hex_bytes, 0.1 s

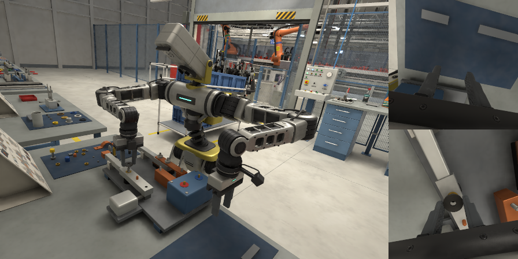R -231 464 800, 0 100 0, 82 0 58, 34. L 123 421 515, 0 100 0, -70 0 -71, 45. Base. Camera 588, 3 34 94, 99 -10 0

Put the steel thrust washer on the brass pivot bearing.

7FC80580C800800800FFF800800800800800800962800800800
